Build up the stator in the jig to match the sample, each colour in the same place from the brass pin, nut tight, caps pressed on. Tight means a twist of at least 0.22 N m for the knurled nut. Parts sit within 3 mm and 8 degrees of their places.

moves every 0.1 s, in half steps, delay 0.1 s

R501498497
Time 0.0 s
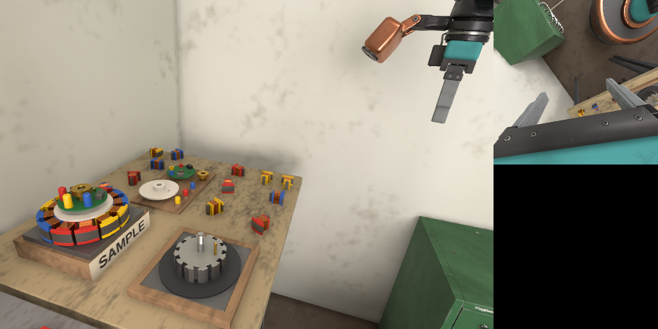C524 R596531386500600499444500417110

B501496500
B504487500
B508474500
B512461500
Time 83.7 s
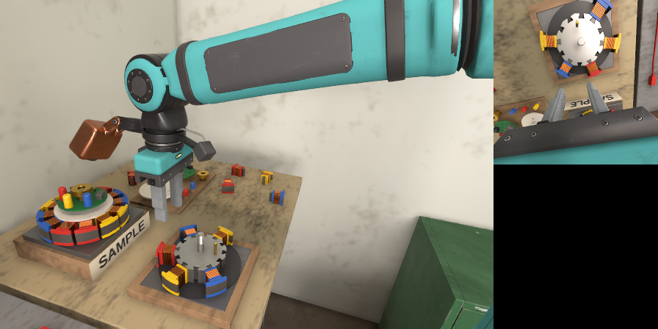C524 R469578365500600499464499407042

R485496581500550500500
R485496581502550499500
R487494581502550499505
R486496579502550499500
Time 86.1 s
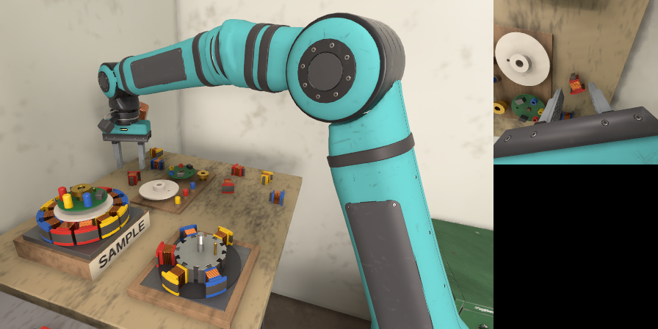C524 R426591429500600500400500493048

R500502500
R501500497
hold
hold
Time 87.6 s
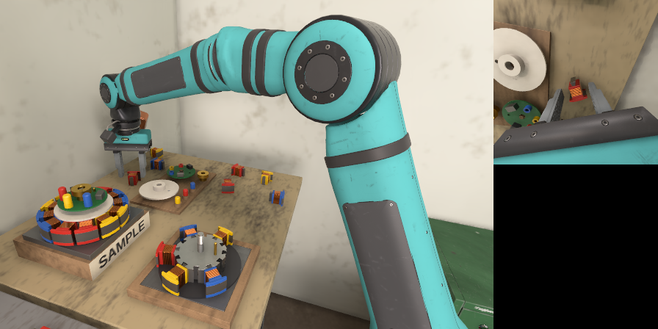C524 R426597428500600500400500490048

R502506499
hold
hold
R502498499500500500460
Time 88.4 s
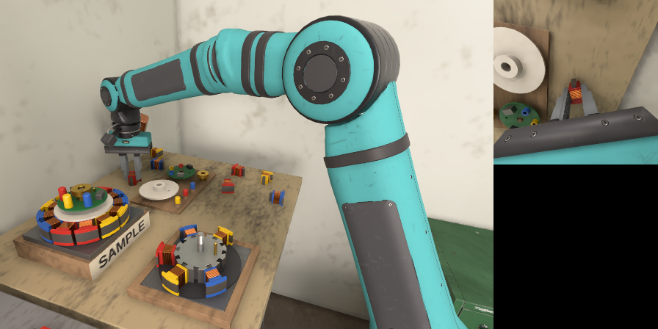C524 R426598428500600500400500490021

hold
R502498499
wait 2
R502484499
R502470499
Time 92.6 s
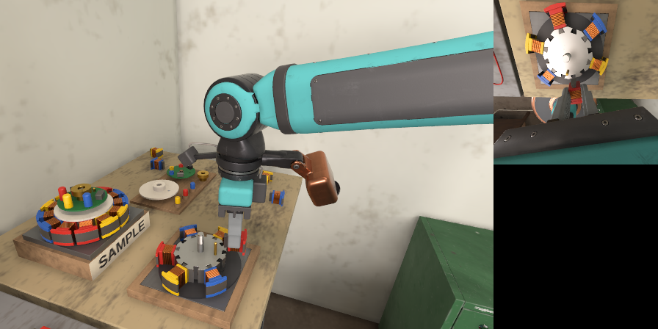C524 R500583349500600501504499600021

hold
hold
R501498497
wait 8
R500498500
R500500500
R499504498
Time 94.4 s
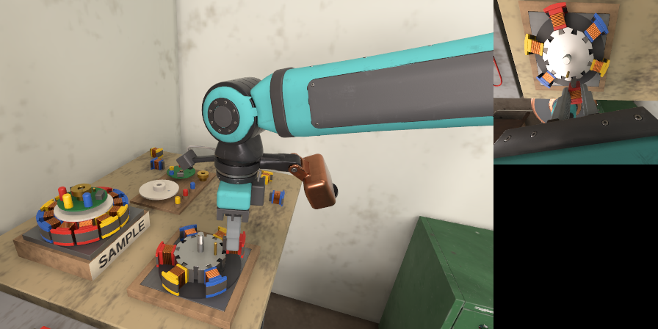C524 R500584349500600501504499600021

R502504499
R502506499
R502506499
hold
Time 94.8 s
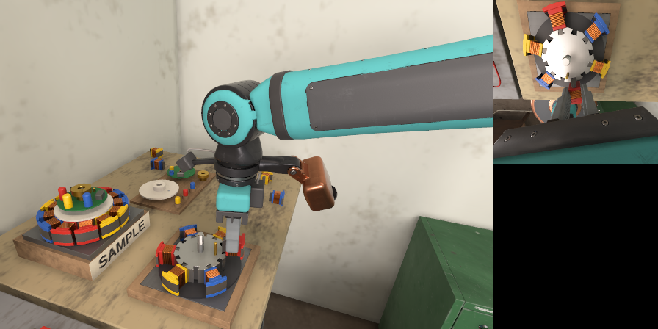C524 R500585349500600501504499600021

hold
hold
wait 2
R501502497
R501506497
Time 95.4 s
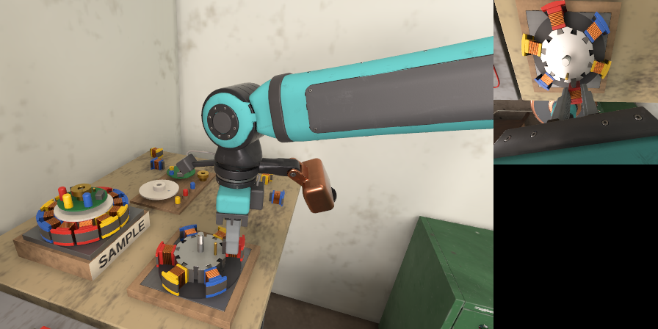C524 R500586349500600501504499600021

R502510499
R502514499
R502518499
R502520499
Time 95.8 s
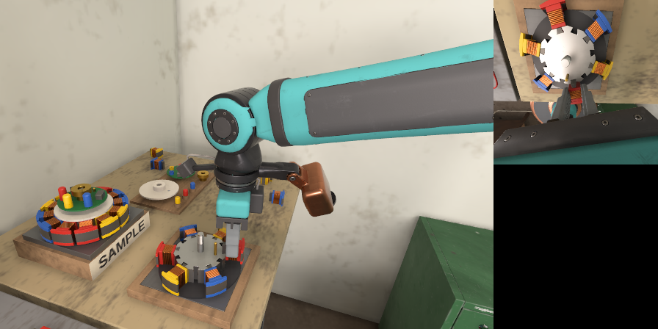C524 R500588349500600500504500600021

R500518500
R502516499
R502512499
R502510499
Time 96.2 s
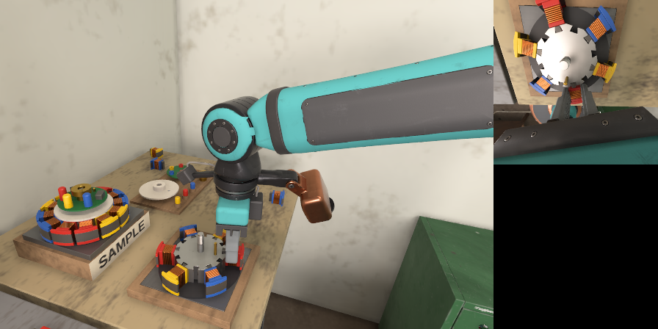C524 R500591349500600501504499600021

R502506499
R500504500
hold
hold
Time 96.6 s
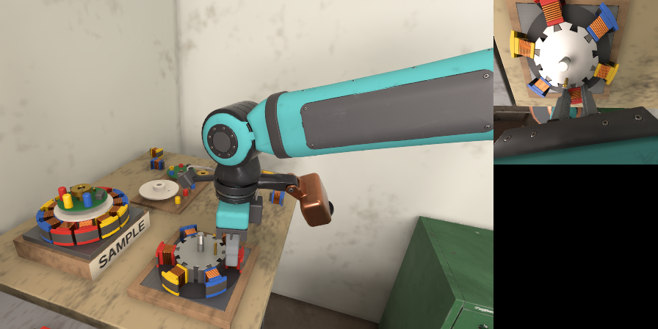C524 R500593349500600500504500600021

R502498499
hold
hold
R502498499500500500517
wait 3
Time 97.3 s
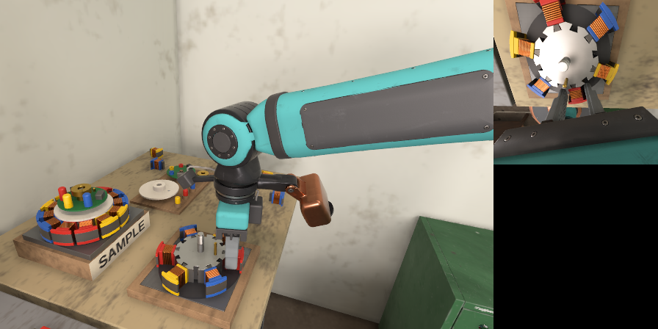C524 R500593349500600500504500600038

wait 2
R502486499
R502472499
R501450502
R499434509500500500504
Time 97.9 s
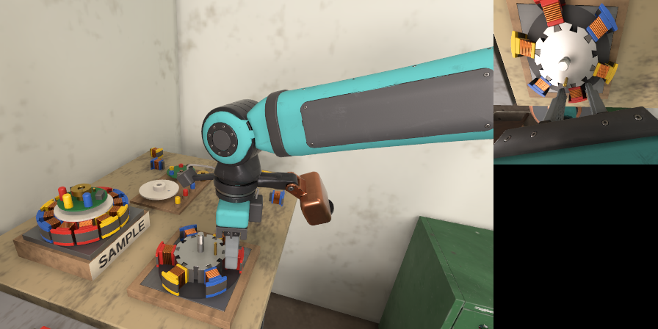C524 R500590349500600500504500600038

R491432538500504500500
R482442574500506500500
R472460603500508500500
R463478620500508500500
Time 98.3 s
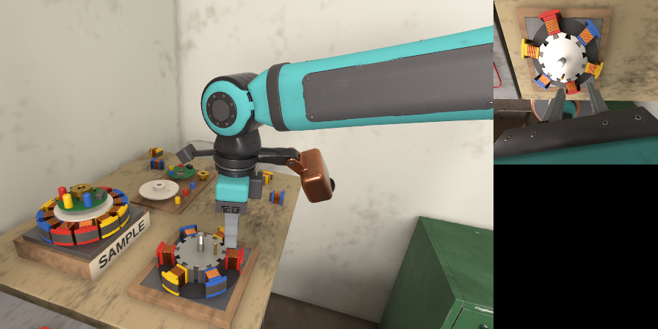C524 R498581356500600500506500600042

R454488623500510500500
R445494623502510499500
R437498617502510499500
R431500615503510501504
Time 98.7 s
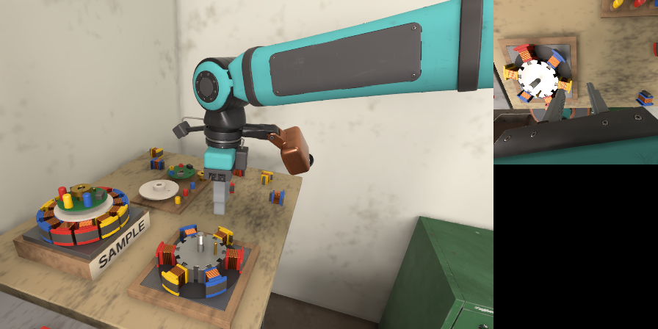C524 R490579375500600500511500599042

R426500613503510501500
R426500613501510502500
R424500612501510502500
R423502610500510500500
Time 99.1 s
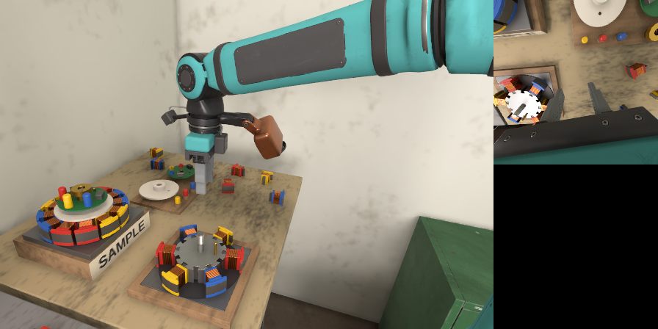C524 R477579394500600500517500599046

R423502610502510499500
R421502611502510499500
R423502610503510501500
R424502612501510502500
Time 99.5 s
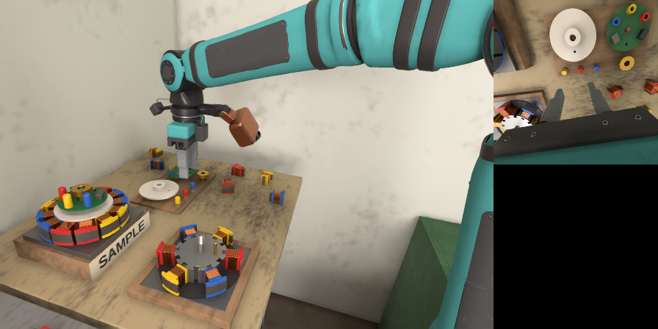C524 R466579410501600500521500598046

R424502612501510502500
R421502611501510502504
R421502611503510501500
R421502611503510501500
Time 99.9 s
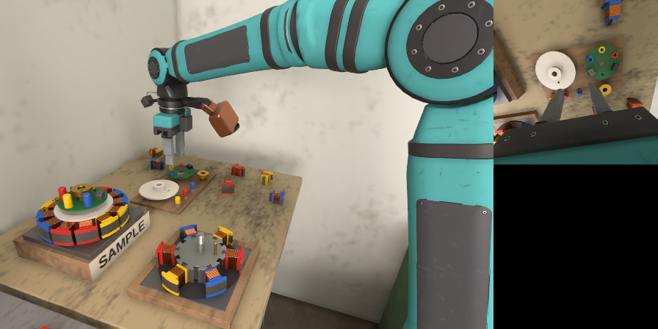C524 R452580430500600500527500596046

R423500610502510499500
R424504607500510500500
R434516595
R448530576501506502500
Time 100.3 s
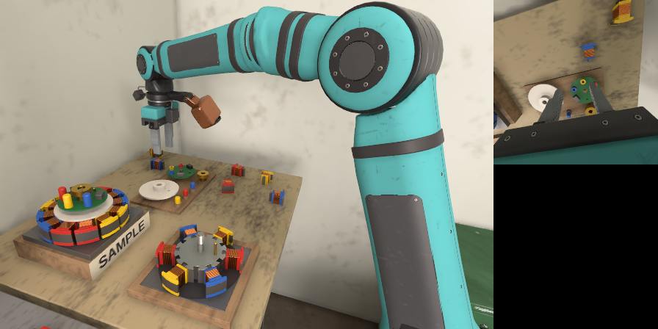C524 R442581445501600500532500595050

R465542553
R479544530501502502503
R489540515
R494532507500500500495
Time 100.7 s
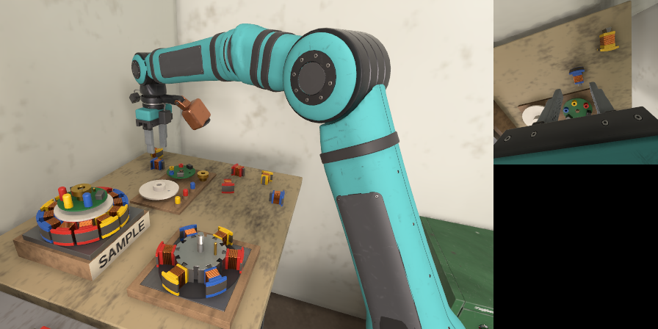C524 R436587453500600500533500594053

R497520503
R499510503
R500504500
hold
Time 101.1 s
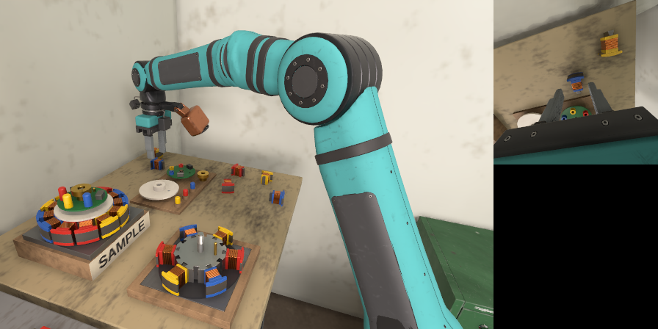C524 R435591454500600500533500594048

hold
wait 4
R499496496
hold
hold
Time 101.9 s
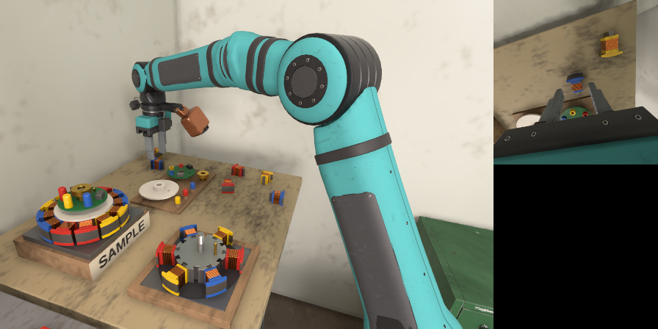C524 R435591454500600500533500594048

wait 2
R501502497
R502508499
R500518500
R501524502
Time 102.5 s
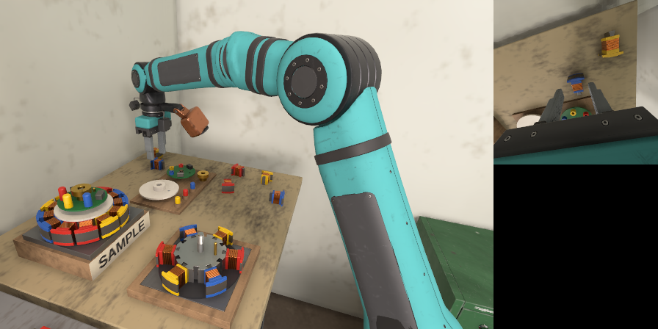C524 R435592454500600500533500594048

R500526500
R502522499
R501516497
R501510497
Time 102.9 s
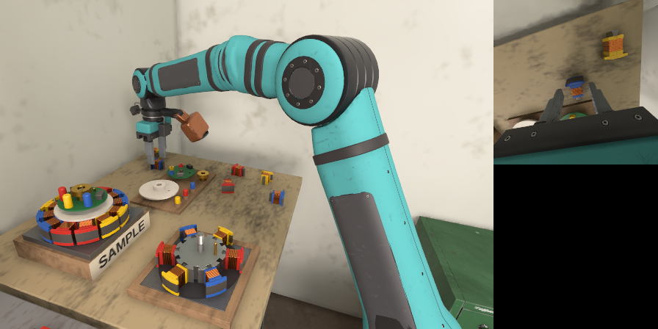C524 R435597455500600500533500594048

hold
hold
hold
R501498497502502499460
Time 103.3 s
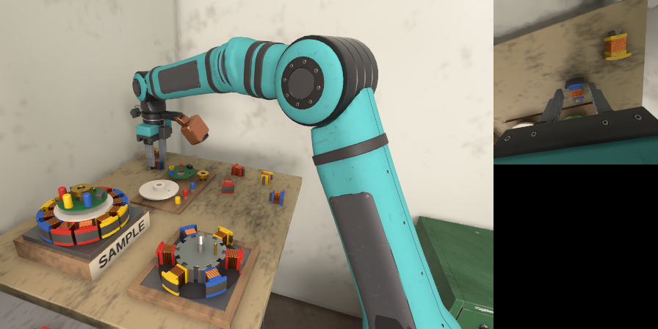C524 R435597455500600500533500594048

R501498497502502499460
R501498497500500500463
hold
hold
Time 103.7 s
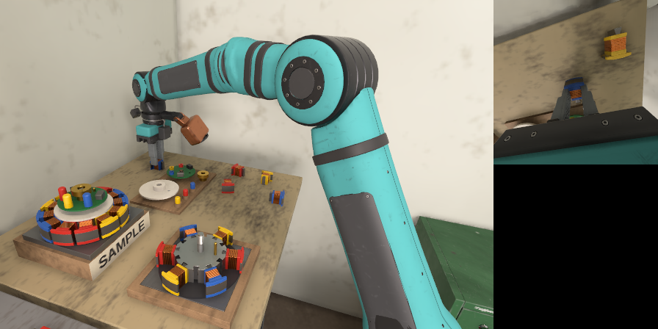C524 R435597454501600500534500594021

hold
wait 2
R499484498
R499470498
R501446497
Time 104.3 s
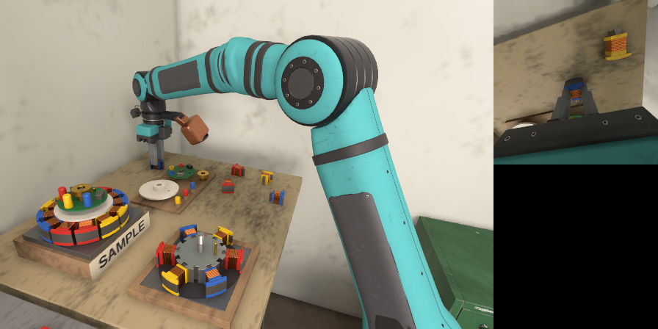C524 R435595455501600500534500594021

R504430494503498501500
R514418482503488501500
R524418467501476502500
R535434452500464500500
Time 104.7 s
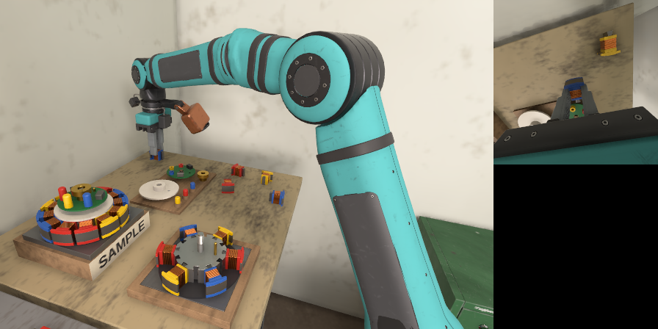C524 R437584452500600501527500596021

R542460443500458500500
R545480439500454500500
R546490437500452500500
R546492437500450500500
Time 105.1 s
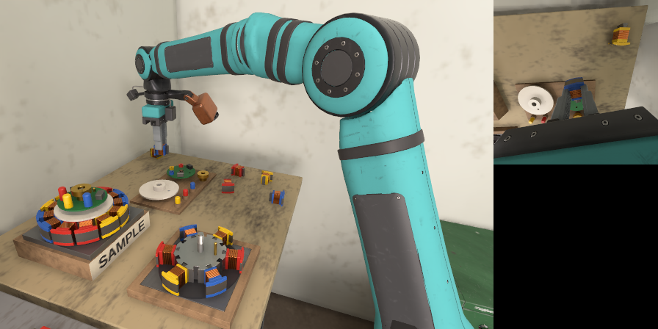C524 R443581444500600500505500600021

R548494436500450500500
R548494436500450500500
R548494436500452500500
R548494436500452500500
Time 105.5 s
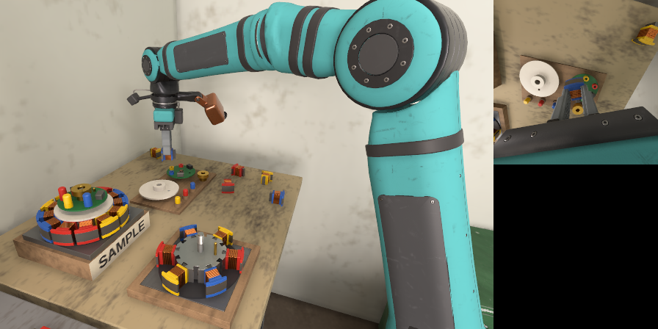C524 R451580434499600500478500598021

R546494437500452500500
R546494437502452499500
R545494435502452499500
R547494434500450500500
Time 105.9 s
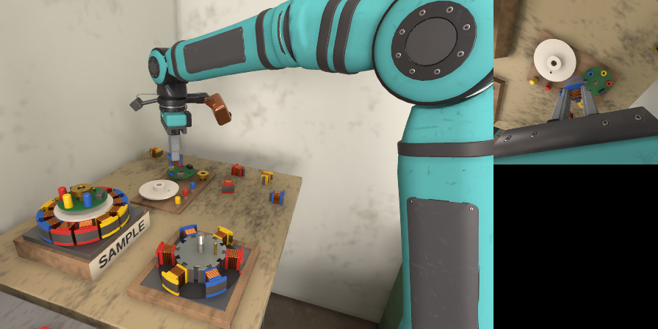C524 R458580425499600501454499589021

R548494436500450500500
R548494436500450500500
R546494437500452500500
R546494437500452500500
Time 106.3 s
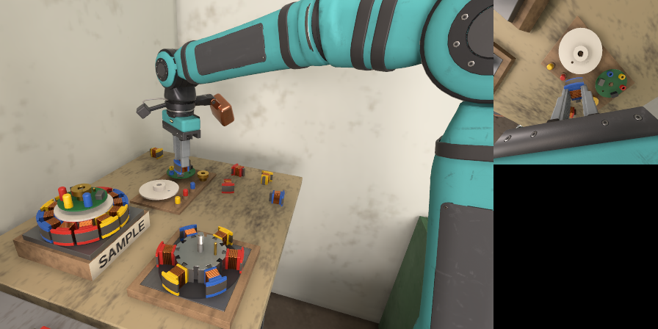C524 R465580415499600500431499573021

R546494437500452500500
R545494435500452500500
R547494434500450500500
R547494434500450500500
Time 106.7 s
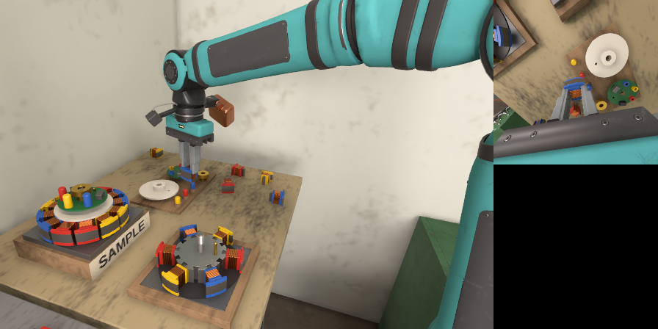C524 R472579405499600500415499552021

R548494436500450500500
R549496438500452500500
R549494438500452500500
R548494436500452500500
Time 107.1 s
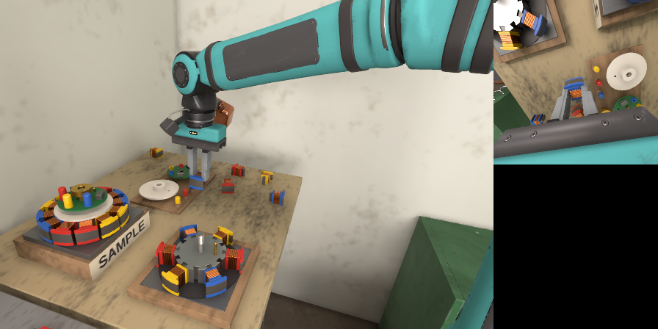C524 R480579395499600500404499528021

R548494436500452500500
R546492437500452500500
R546492437500452500500
R547494439500450500500
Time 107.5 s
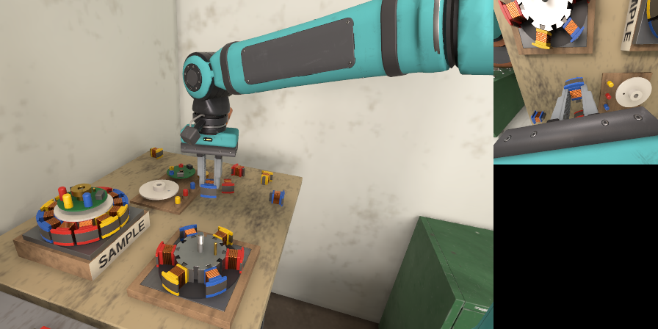C524 R487578386499600500400499502021

R549494438500450500500
R549496438500450500500
R548494436500452500500
R546494437500452500500
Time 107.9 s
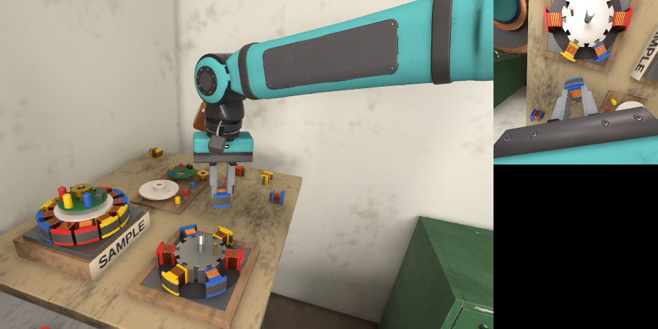C524 R495578375499600500404500471021

R545494435498452501500
R541496434497452499500
R536496432497452499500
R525496428500450500500
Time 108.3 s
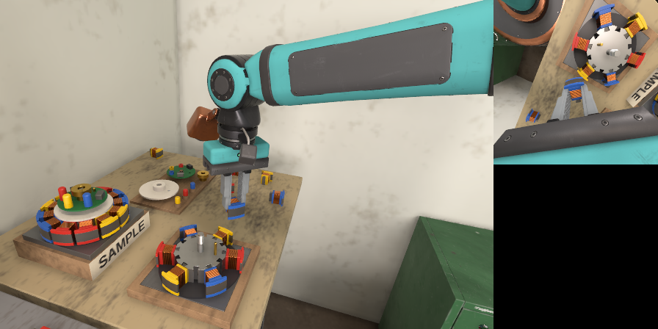C524 R501577365500600500415500447021

R517496422500450500500
R507496414500450500500
R497498411498452501500
R492498415498456501500
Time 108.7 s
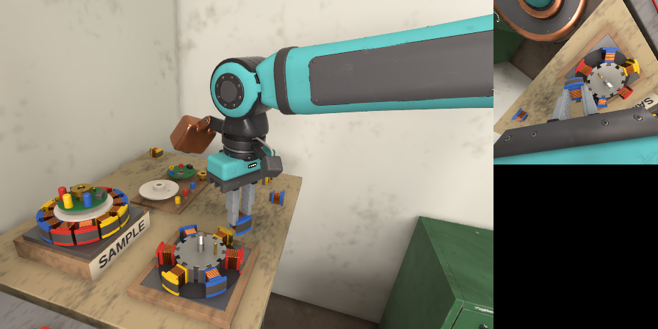C524 R502577354500600500430500429021

R490500425498462501500
R489506440498470501500
R491514456498480501500
R493520472498488501500
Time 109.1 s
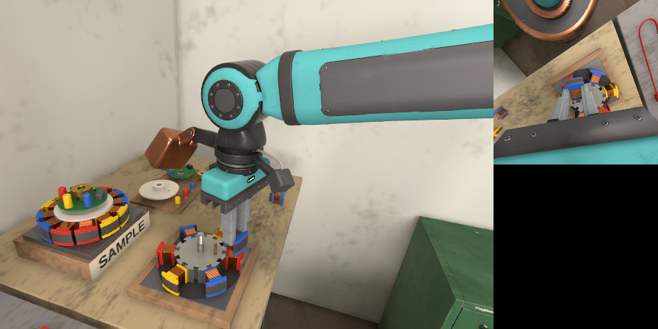C524 R500578344500600500444500417021

R496522484
R497516493
R499510496
R499504498
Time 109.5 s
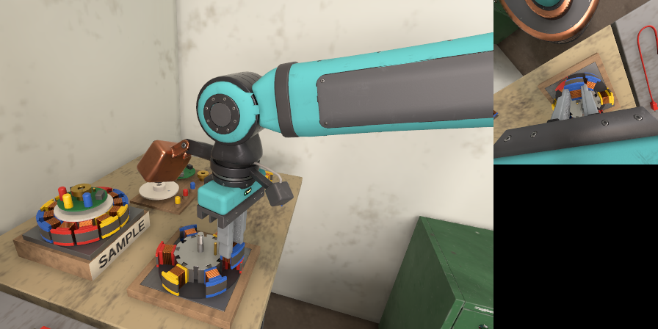C524 R500582342500600499446499416021

R499502498
hold
hold
hold
hold
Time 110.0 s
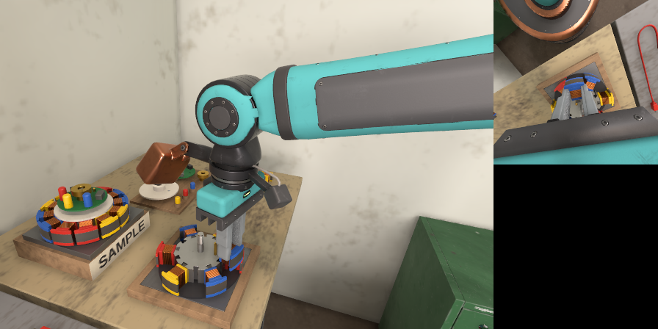C524 R499582342500600499446499416021

hold
R502498499
R503500501
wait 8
R499498498
R499500498
R499502498
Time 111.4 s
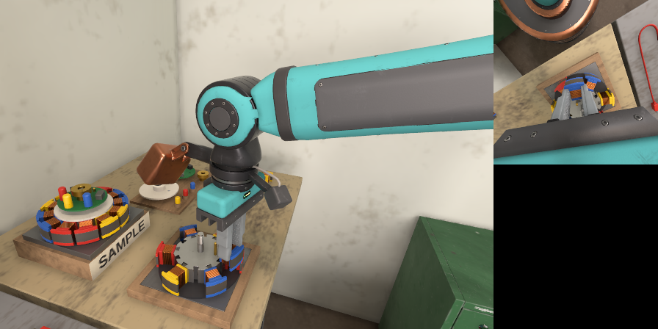C524 R499583342500600499446499416021

R499504498
R500504500
R500504500
R502504499
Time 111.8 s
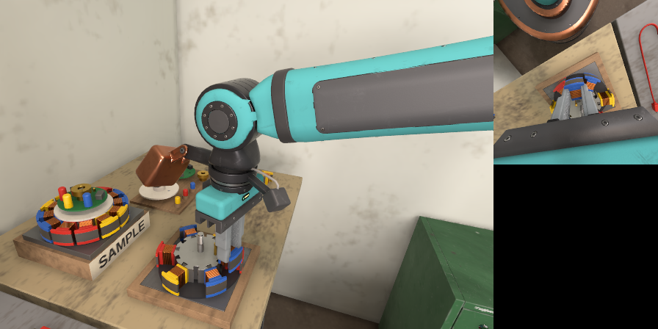C524 R499584342500600499446499416021

R502504499
R502506499
R502506499
R502506499
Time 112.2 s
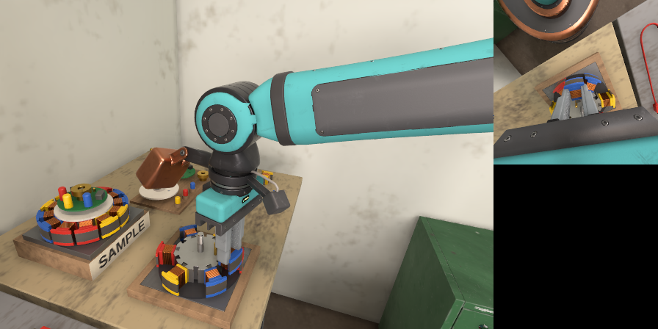C524 R499585342500600499446499416021

hold
hold
R499500498
hold
hold
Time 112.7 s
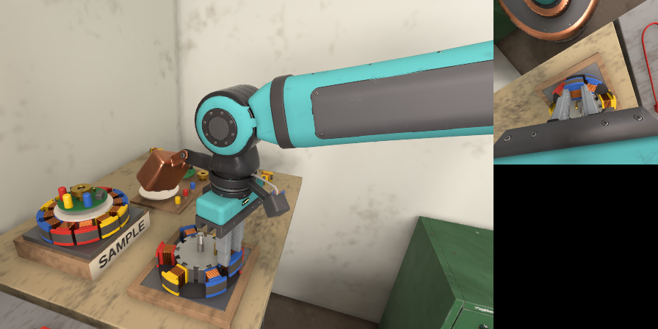C524 R499586342500600499446499416021

R502498499
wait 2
R502500499
R502502499
R502506499
